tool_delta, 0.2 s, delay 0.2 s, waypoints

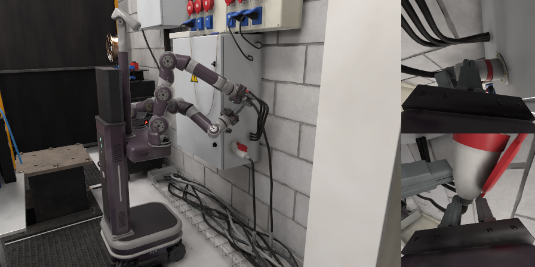R 263 281 1559, 77 51 38, 41 -85 32, 32. L 223 311 1603, 72 -52 45, -67 -39 63, 0. Camera 1271, -1 28 96, 100 2 0

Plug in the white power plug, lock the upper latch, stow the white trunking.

R503512487496499495489 L498504502500499500505
